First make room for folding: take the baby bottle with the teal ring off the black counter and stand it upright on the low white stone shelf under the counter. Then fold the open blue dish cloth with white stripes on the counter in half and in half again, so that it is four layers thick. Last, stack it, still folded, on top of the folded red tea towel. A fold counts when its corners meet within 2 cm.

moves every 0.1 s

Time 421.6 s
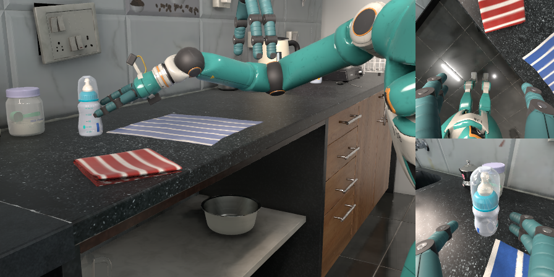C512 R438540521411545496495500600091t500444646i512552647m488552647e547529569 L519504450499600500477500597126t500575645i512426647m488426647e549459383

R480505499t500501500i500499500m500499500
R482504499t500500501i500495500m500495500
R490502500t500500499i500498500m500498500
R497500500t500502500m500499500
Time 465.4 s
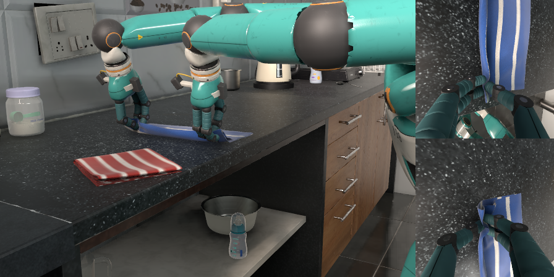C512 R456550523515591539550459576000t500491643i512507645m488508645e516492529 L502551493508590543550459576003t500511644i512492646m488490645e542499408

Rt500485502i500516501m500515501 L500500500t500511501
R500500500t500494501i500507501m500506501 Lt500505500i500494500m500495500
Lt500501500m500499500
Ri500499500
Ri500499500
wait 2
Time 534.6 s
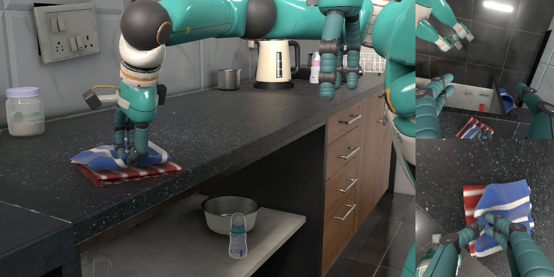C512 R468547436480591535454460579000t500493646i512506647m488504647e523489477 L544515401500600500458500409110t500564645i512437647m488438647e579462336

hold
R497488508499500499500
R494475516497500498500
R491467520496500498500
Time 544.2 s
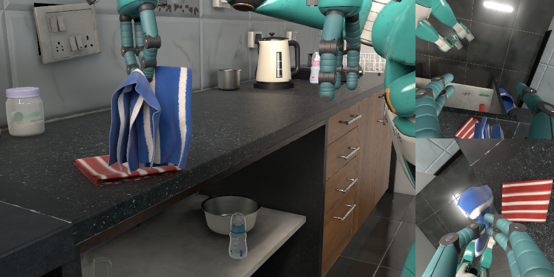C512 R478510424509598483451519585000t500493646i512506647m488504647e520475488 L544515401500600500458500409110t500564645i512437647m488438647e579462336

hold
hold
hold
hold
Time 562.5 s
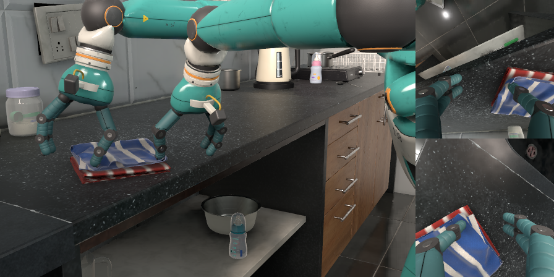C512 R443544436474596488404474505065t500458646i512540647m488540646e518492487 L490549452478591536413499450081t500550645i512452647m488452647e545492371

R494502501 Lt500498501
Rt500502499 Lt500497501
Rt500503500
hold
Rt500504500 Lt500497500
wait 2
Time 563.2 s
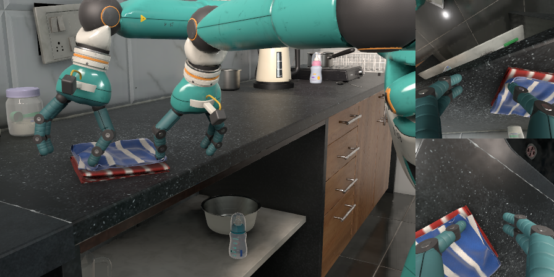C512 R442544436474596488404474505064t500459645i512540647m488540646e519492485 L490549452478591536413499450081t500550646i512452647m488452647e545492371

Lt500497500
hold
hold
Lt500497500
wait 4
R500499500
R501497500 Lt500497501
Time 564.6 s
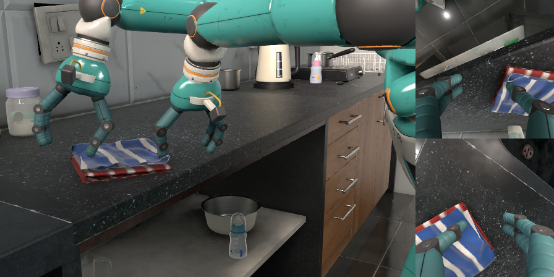C512 R441540438473596488404473505063t500460645i512540647m488540646e518490488 L490547452479591536413500450078t500547646i512452647m488452647e545491371

R494493524 L499486500t500501500
R494498526 L500484500t500502499
R494500525 L502486499
R494499522 L504489498
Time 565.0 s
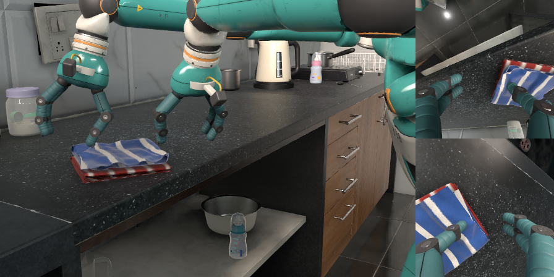C512 R439539449473596488404473505063t500459645i512540647m488540646e516490498 L490541452479591537413500450079t500548645i512452647m488452647e546488370

R497500513 L503493499t500501500
R499500504
hold
L500501499
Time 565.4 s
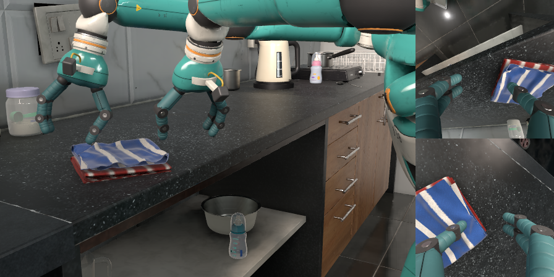C512 R438539451473596488404473505063t500459645i512540647m488540646e515490500 L491540452479591537413500450080t500549645i512452647m488452647e546487370

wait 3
L500500500
hold
hold
R497501509
R494501518
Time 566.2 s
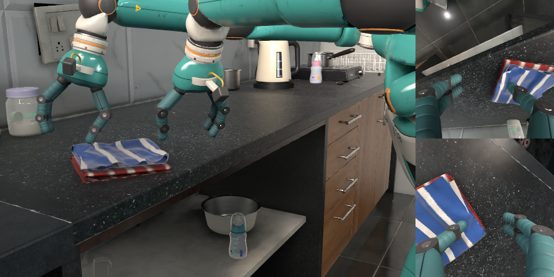C512 R437539454473596488404473505063t500459645i512540647m488540646e515490501 L491540452479591537413500450080t500549645i512452647m488452647e546487370

R492502523
R492503522
R494504517
R496505512
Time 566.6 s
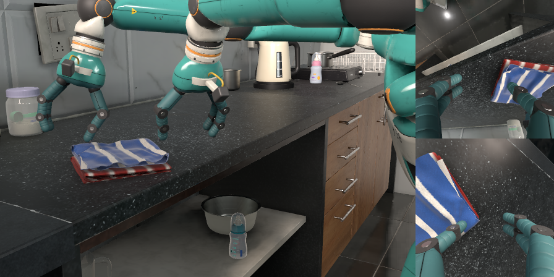C512 R434540462473596488404473505063t500459645i512540647m488540646e515490505 L491540452479591537413500450080t500549645i512452647m488452647e546487370

R497506508
R497506506
R497506505
R497506504
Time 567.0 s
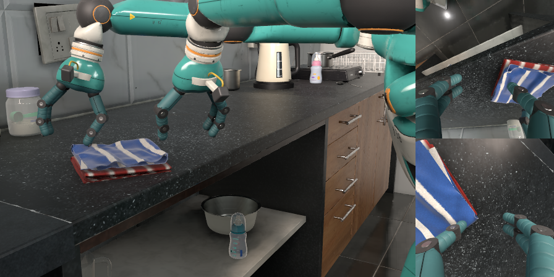C512 R432543465473596488404474505063t500459645i512540647m488540646e515492506 L491540452479591536413500450080t500549645i512452647m488452647e546487370

R497505504
R498504504
R498503504
R498502503
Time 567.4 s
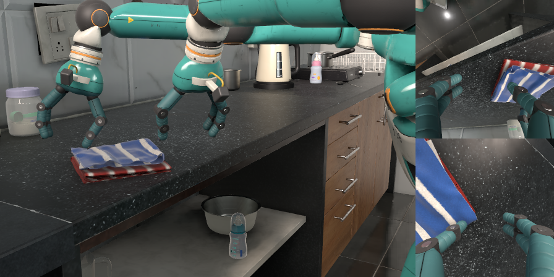C512 R431544467473596488404473505063t500459645i512540647m488540646e515493506 L491540452479591536413500450080t500549645i512452647m488452647e546487370

hold
R500501500t500499500
hold
R500501501501500500500
Rt500499501
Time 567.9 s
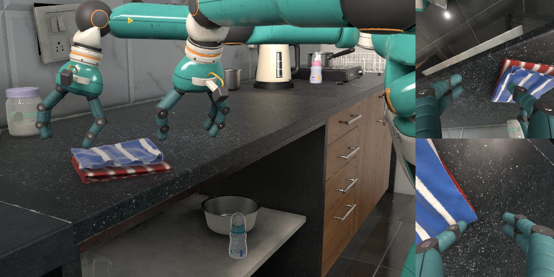C512 R431544467473596489404474505063t500459645i512540647m488540646e515493505 L491540452479591536413500450080t500549645i512452647m488452647e546487370

hold
hold
R499499500
R499497500
R499493500
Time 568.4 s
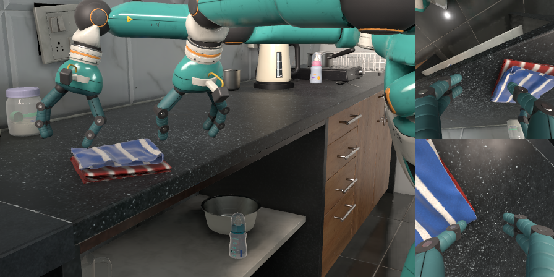C512 R431544467473596489404474505064t500459646i512540647m488540646e515492504 L491540452479591537413500450080t500549645i512452647m488452647e546487370

R501488501
R509486502t500500499
R518487503
R525492504
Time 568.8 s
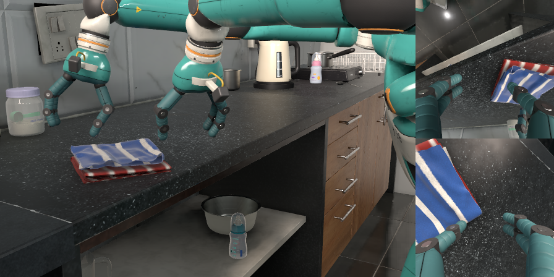C512 R437538468473596489404473505064t500459645i512540647m488540646e515490513 L491540452479591537413500450080t500549645i512452647m488452647e546487370

R530497504499500500500
R532500504
R532500504
R529500503
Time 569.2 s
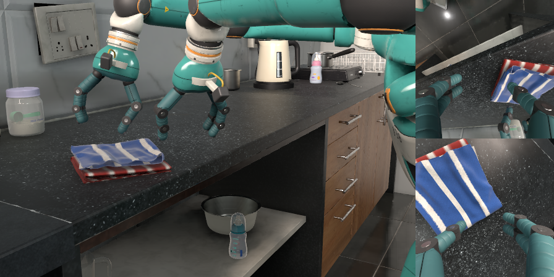C512 R449538470472595489404472505064t500459645i512540647m488540646e517489530 L491540452479591537413500450080t500549645i512452647m488452647e546487370

R524500503
R514500502
hold
hold
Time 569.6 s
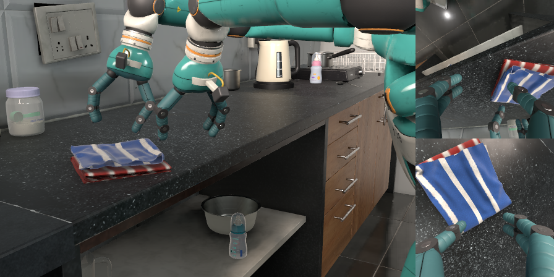C512 R455538471472595489404473505064t500459645i512540647m488540646e518489536 L491540452479591537413500450080t500549645i512452647m488452647e546487370

R500500499
R501501500
R501504502
R501507504
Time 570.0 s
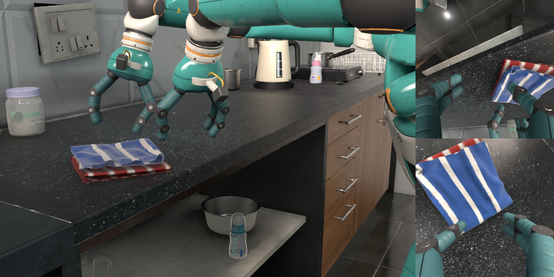C512 R456539472473596489404473505064t500459645i512540647m488540646e518489536 L491540452479591537413500450080t500549645i512452647m488452647e546487370

R501509504
R500509503
R499507503
R498505504
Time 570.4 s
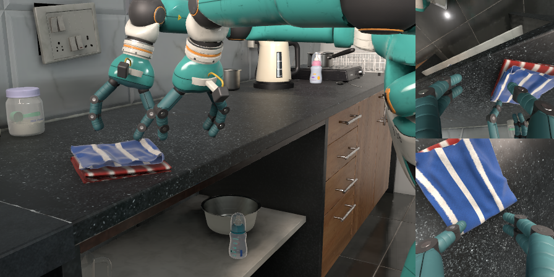C512 R456542473473596489404473505064t500459645i512540647m488540646e519491538 L491540452479591537413500450080t500549645i512452647m488452647e546487370

R497504504
R497503503
R497503502
R497503502
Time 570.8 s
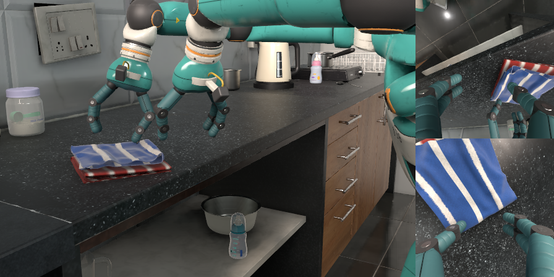C512 R454544474473596489404473505064t500459645i512540647m488540646e519491538 L491540452479591537413500450080t500549645i512452647m488452647e546487370

hold
hold
hold
R500497500 L499502497
R500494500 L498504494
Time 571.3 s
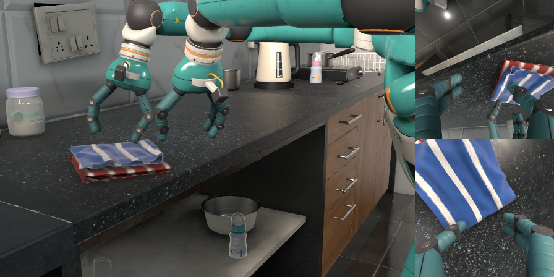C512 R454543474473596489404473505064t500459645i512540647m488540646e519492538 L491541451479591536413500450080t500549645i512452647m488452647e546487369

R499490500 L498507493
R498486500 L499508494
R496481501 L500509496
R494479501 L500508499
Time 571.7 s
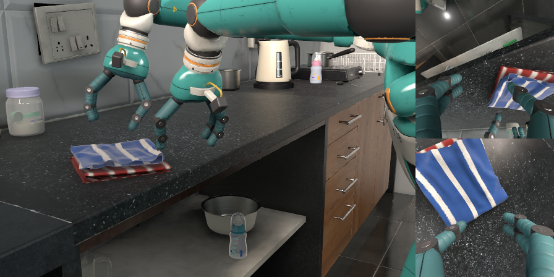C512 R453536475473596489404473505064t500459645i512540647m488540646e519489537 L490544449479591536413500450080t500549645i512452647m488452647e547489368

R492478501 L501507503
R492480501 L502506505
R493484501 L503505505
R495489501 L502504505
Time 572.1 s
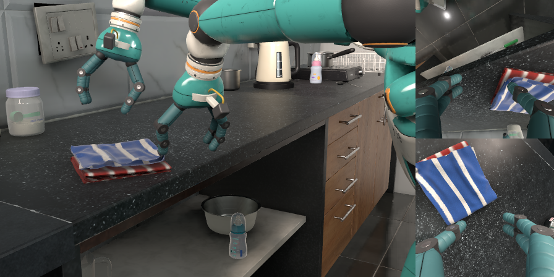C512 R450528475473596489404473505064t500459645i512540647m488540646e518485534 L491547451479591536413500450080t500549645i512452647m488452647e546491368

R497493500 L501503503
R499498500
hold
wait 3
R499500501
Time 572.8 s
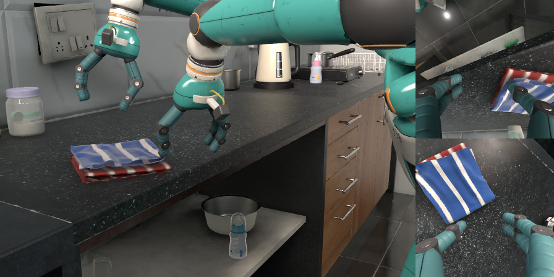C512 R449527475473596489404473505064t500459645i512540647m488540646e518485533 L491547451479591536413500450080t500549645i512452647m488452647e546491369

hold
hold
hold
L501501502
L501502503
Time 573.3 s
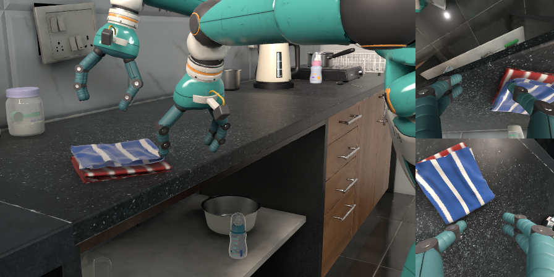C512 R449527475473596489404473505064t500459645i512540647m488540646e518485533 L491547452479591536413500450080t500549645i512452647m488452647e546491369

L501502504
L501502503
L500503502
L500503501
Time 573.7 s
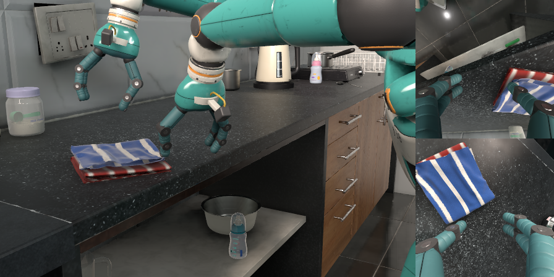C512 R449527475473596489404473505064t500459645i512540647m488540646e518485533 L492548453479591536413500450080t500549645i512452647m488452647e546492370

L500503501
hold
L500502500
hold
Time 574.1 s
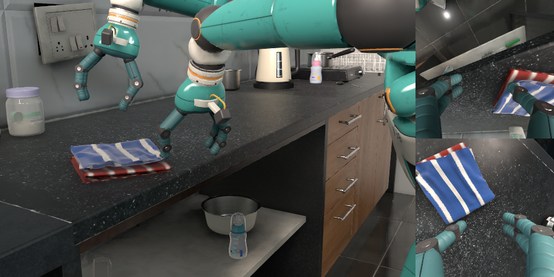C512 R449527475473596489404473505064t500459645i512540647m488540646e518485533 L492549453479591536413500450080t500549645i512452647m488452647e546492370

hold
hold
L500502500
hold
L500503500
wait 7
L500502500
L500501500
L500499500
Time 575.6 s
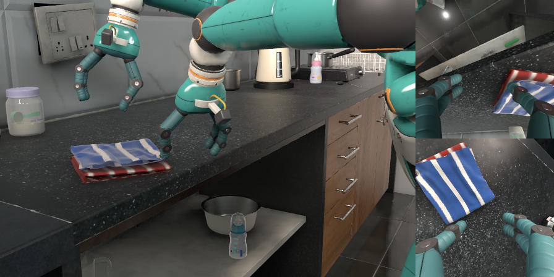C512 R449527475473596489404473505064t500459645i512540647m488540646e518485533 L492549453478591536413499450080t500549645i512452647m488452647e546492370

L501496500
L501493501
L501488502
L500484501
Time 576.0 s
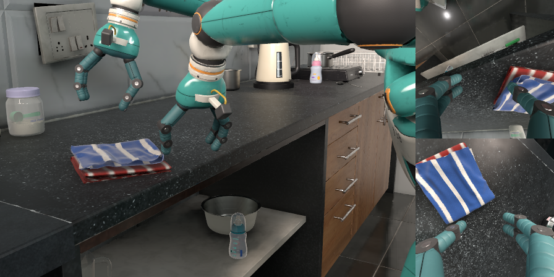C512 R449527475473596489404473505064t500459645i512540647m488540646e518485533 L492546453479591536413500450080t500549645i512452647m488452647e546491370

L500483500
L500484499
L500491499
hold
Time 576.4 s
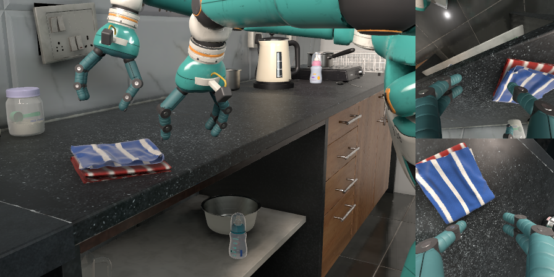C512 R449527475473596489404473505064t500459645i512540647m488540646e518485533 L492540453479591537413500450080t500549645i512452647m488452647e546487370

R500501500
hold
R502499501t500496500i500504500m500504500 L501497499t500504500i500496500m500496500
R510491506t500488500i500513500m500513500 L505485495t500513500i500488500m500487500
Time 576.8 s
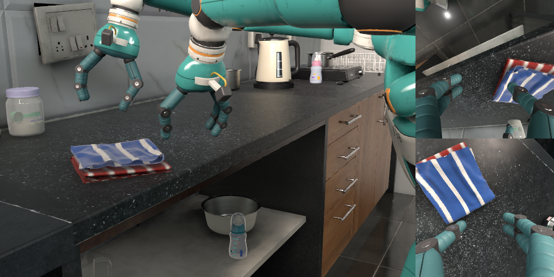C512 R449527476473596489404473505065t500458645i512540647m488541646e518485534 L492540453479591536413500450081t500550646i512451647m488452647e546487370

R520482511t500480500i500521500m500520500 L510473490t500520500i500481500m500481500
R528479516t500475500i500525500m500524500 L518468483t500522500i500478500m500478500
R533481520t500477500i500519500m500519501 L525470476t500514500
R535483522500500499500t500485499i500514499m500513500 L528474473t500507499e519482469
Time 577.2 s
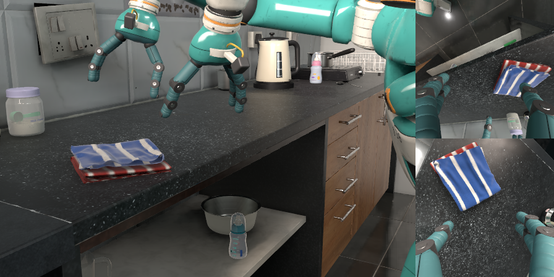C512 R461519483472595489404472505118t500431646i512567647m488566647e523481546 L500527446479591537413500450126t500574646i512427647m488427647e551480361

R535484522t500494500m500508500 L530478471
R536485523m500504499 L531479470
R535486522 L531481471
R530487519 L527483474
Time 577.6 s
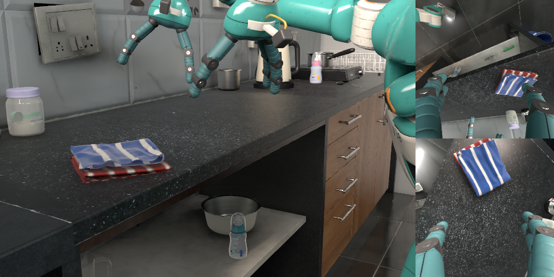C512 R476512493472595489404472505126t500425646i512574646m488574647e532477560 L514517433478591537413500450126t500575645i512426647m488426647e562474347

R523490515 L521486479
R512495508 L512493488
R503498502
R500500500
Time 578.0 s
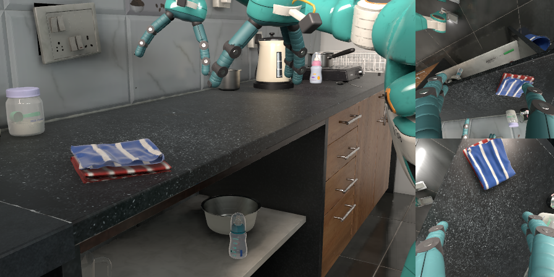C512 R482510497473596489404473505126t500425646i512574646m488574646e537475565 L520514427479591537413500450126t500575645i512426647m488426647e567473341

hold
hold
L500499500
hold
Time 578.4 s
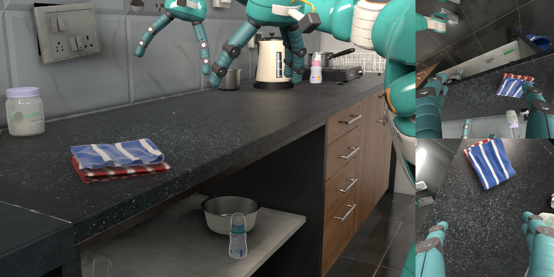C512 R483510497473596489404473505126t500425646i512574646m488574646e537475565 L520514428479591537413500450126t500575645i512426647m488426647e567473341

hold
hold
hold
hold
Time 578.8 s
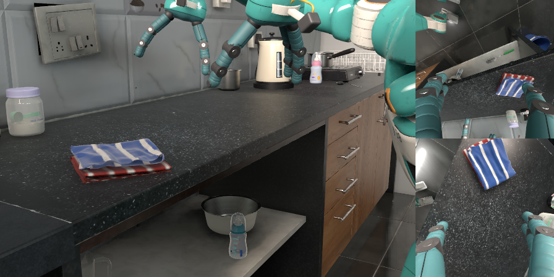C512 R482510497473596489404473505126t500425646i512574646m488574646e537475564 L520514428479591537413500450126t500575645i512426647m488426647e567473341

hold
hold
hold
hold
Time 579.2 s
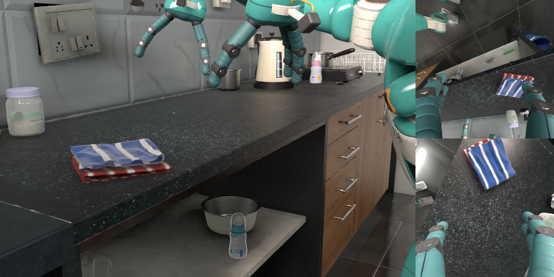C512 R482510497473596489404473505126t500425646i512574646m488574646e537475564 L520514428479591537413500450126t500575645i512426647m488426647e567473342

done
